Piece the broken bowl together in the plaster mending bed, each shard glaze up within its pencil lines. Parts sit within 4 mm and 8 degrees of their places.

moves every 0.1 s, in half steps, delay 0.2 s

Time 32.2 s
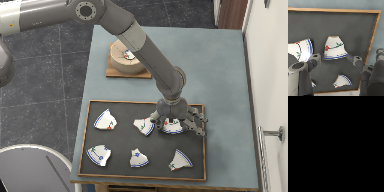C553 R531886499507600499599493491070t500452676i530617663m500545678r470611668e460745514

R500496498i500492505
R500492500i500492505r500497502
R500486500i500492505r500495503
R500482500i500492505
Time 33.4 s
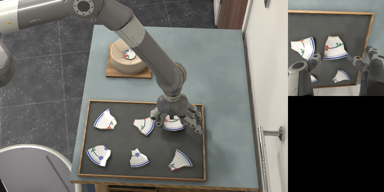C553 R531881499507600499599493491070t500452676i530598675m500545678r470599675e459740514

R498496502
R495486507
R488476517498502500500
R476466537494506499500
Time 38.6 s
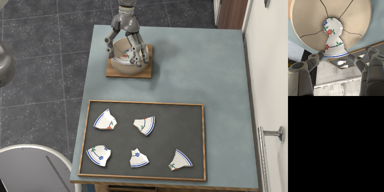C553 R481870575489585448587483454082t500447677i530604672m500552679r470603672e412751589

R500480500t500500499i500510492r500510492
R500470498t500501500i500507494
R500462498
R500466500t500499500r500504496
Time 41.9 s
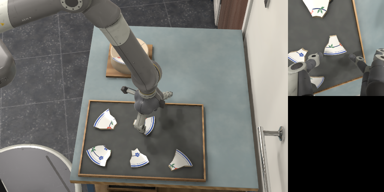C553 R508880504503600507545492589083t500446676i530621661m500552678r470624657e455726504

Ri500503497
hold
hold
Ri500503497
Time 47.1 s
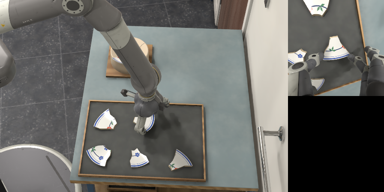C553 R508880504504600507546492589074t500450676i530595676m500548678r470595675e455726504

R474464553498542496500
R471462566496556496500
R471466570494562497500
R473468567494562497500
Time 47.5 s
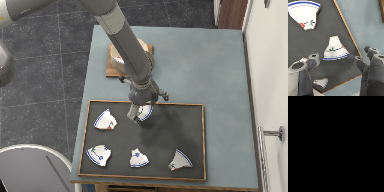C553 R503873515508600503570492571074t500450676i530595676m500548678r470595675e450717518

R475468563494558499500
R474468561494556499500
R475468563492556499500
R473470565492556501500e435504604
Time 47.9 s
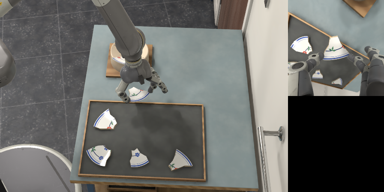C553 R497866528510599495594493533074t500450676i530595676m500548678r470595675e439713542

R471472566492558501500
R473474565490562501500
R473478569486566502500
R470488576482568504500
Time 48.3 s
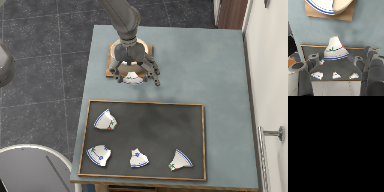C553 R491859542505599485599493487074t500450676i530595676m500548678r470595675e424716564

R468498580479570506500
R470502580477572509500
R472506577477572511500
R470508578477572515500
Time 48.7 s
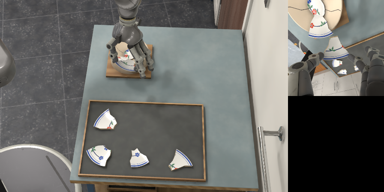C553 R484857559489595472578491438074t500450676i530595676m500548678r470595675e412731583

R470508578482572520500
R472504573486572522500
R475504567488570521500
R480512558492558521500
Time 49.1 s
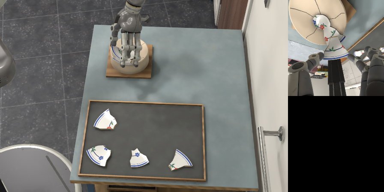C553 R475857579459587473529485406074t500450676i530595676m500548678r470595675e417747585

R485524546498544516500
R491534527499526510500
R495536513501512506500
R498526504
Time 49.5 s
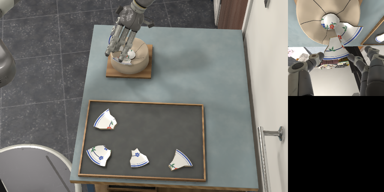C553 R472862588445582483504483402074t500450676i530595676m500548678r470595675e425757581

R500514500
R500506500
R500502500502500500500
hold
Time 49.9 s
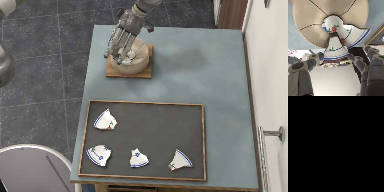C553 R471866588444581485502483401074t500450676i530595676m500548678r470595675e427761580

hold
R500500500
R498502500500500498500
R496506500500500496500
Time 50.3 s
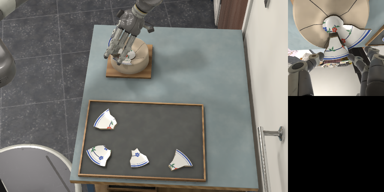C553 R471866588444581485502484401074t500450676i530595676m500548678r470595675e427761580

R498506500
R498508502502500498500
R500510500
R500508500500500498500
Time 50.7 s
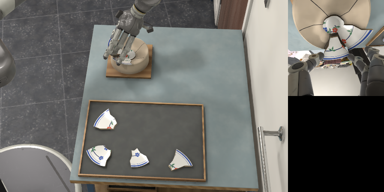C553 R471867589445583486502484401074t500450676i530595676m500548678r470595675e426760581

R500506500
R502504500
R502504498
R502504496
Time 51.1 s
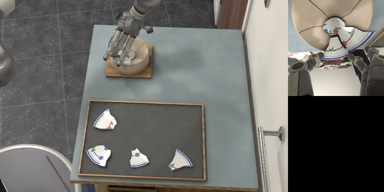C553 R471869589446583485502484401074t500450676i530595676m500548678r470595675e425761581

hold
R500502498
hold
hold
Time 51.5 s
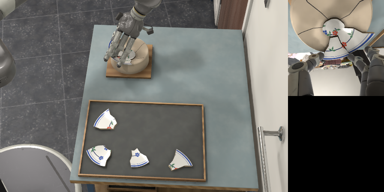C553 R471870588446583485502484401074t500450676i530595676m500548678r470595675e426762581

Rt500510499i500499501m500483497r500499501
Rt500504500m500492499
Rt500499500i500500499m500501500r500500499
Rt500498500i500500499m500502500r500500499
Rm500502500
Rt500497500i500505498m500503500r500505498
Rt500492501i500512494m500510500r500512494
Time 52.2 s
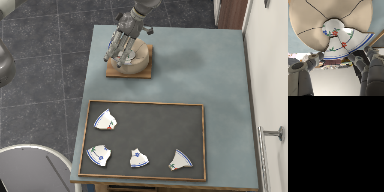C553 R471870588446583485502484401076t500449676i530594675m500549678r470594675e426762581

R500498500t500490500i500521489r500520489
R500496500t500492500i500517490r500517490
R500490500t500496499i500516489r500516489
R500482498i500511492r500511492e494492505
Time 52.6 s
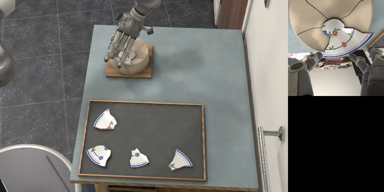C553 R471869588446583485502484401092t500442676i530610668m500558679r470610668e426761581

R500470498i500508494r500507495
R500462502i500504497r500504497
R502466502t500499500i500501499
R502476500r500501499
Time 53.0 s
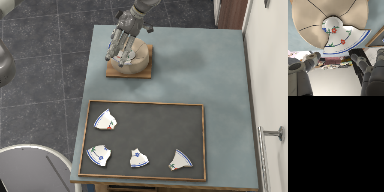C553 R471864588446583486502484401096t500440676i530624658m500559678r470623658e424757582

R502486500
Ri500502498
hold
hold
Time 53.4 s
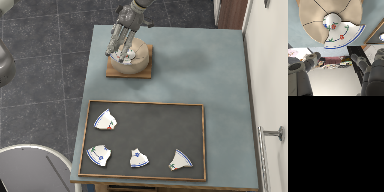C553 R472860588446583486502484401097t500439676i530622659m500559678r470624657e424755582

R498496486t500505500m500496500
R496494466500498498500
R493492438501492492500m500496500
R492492412503488488500t500504500i500502498m500493499r500499501
R490496390502486486500t500500501i500503497m500498500r500501500e467456512
